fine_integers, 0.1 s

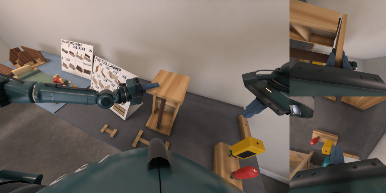R 339 -313 308, 0 0 -100, 98 18 0, 0. L 451 -6 302, 42 -91 0, 0 0 100, 15. Base. Head 6 46. Camera 110 8 591, 69 7 -72, 10 -100 0
33892,-31300,30810,20137,24102,-5,0,45074,-611,30168,15422,3378,3350,1478,0,0,0,990,7983

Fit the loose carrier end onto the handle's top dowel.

33901,-31293,30798,20137,24101,-4,15,45074,-611,30063,15395,3341,3382,2,0,0,0,978,7981
